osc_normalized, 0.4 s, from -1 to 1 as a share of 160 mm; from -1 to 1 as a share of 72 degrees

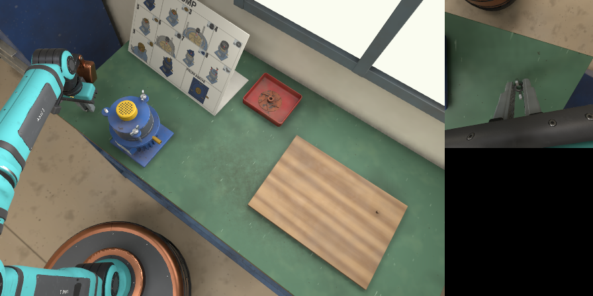R 583 170 37, 0 0 -100, -14 99 0, 15. Camera 226 -367 922, 36 8 -93, 27 -96 2

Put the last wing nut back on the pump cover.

[0.003, -0.010, 0.103, -0.001, 0.002, 0.014, 1.00]
